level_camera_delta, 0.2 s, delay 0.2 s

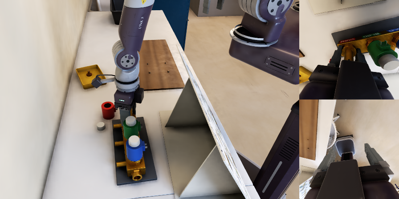R 311 355 1151, 0 100 0, 77 0 64, 94. L -57 513 547, 0 100 0, -24 0 -97, 44. Base. Camera 571, 1 63 78, 100 -2 0

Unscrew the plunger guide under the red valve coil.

R500500500500500500500 L501499500500504500510
